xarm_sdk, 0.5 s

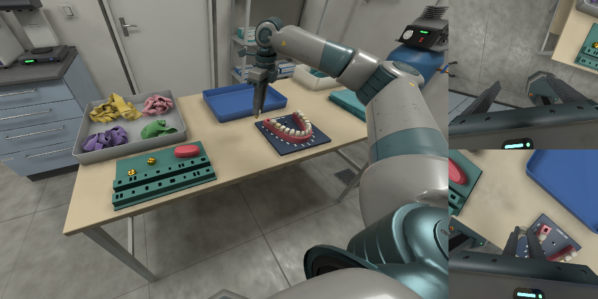R 614 -442 136, 0 0 -100, 41 -91 0, 23. L 440 422 264, 0 0 -100, 33 -94 0, 128. Base. Head -28 44. Camera 128 -38 515, 64 -33 -69, -46 -89 0
right.set_servo_cartesian([613.9, -441.7, 135.8, -179.8, 0.1, 24.0])
right.set_gripper_position(152)
left.set_servo_cartesian([440.5, 421.5, 264.1, -179.9, 0.2, 19.4])
left.set_gripper_position(850)
base.move(0.0, 0.0, 0.0)
head.move(-27.6, 43.8)

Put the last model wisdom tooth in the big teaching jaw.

right.set_servo_cartesian([633.7, -532.1, 114.5, -180.3, -0.2, 3.9])
right.set_gripper_position(0)
left.set_servo_cartesian([440.4, 421.3, 264.2, -179.9, 0.2, 19.4])
head.move(-27.5, 43.7)
